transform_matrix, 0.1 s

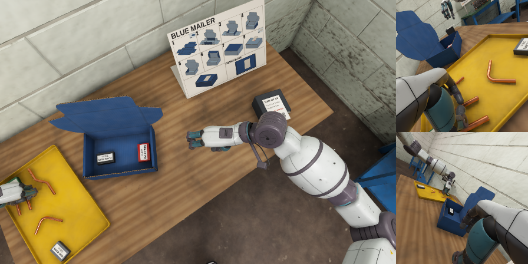R 607 -273 173, 18 29 -94, 47 81 34, 59, tips 21 18 153, 30 98 154, 6 98 154. L 747 420 12, 1 0 -100, -8 100 0, 0, tips 24 -43 133, 28 -67 135, 9 -54 82. Base. Camera 406 -161 978, 30 -13 -94, -41 -91 0
right matrix: -0.863 0.474 0.177 0.607 0.505 0.811 0.295 -0.273 -0.004 0.344 -0.939 0.173; gripper: 0.059; thumb: 0.021 0.018 0.153; index: 0.030 0.098 0.154; middle: 0.006 0.098 0.154
left matrix: -0.997 -0.079 0.005 0.747 -0.079 0.997 0.000 0.420 -0.005 -0.001 -1.000 0.012; gripper: 0.000; thumb: 0.024 -0.043 0.133; index: 0.028 -0.067 0.135; middle: 0.009 -0.054 0.082
base: 0.000 0.000 0.000

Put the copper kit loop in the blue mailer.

right matrix: -0.863 0.474 0.177 0.607 0.506 0.811 0.295 -0.273 -0.004 0.344 -0.939 0.173; thumb: 0.021 0.019 0.153
left matrix: -0.997 -0.079 0.004 0.747 -0.079 0.997 -0.001 0.421 -0.004 -0.001 -1.000 0.023; thumb: 0.025 -0.047 0.132; index: 0.028 -0.065 0.134; middle: 0.009 -0.055 0.081
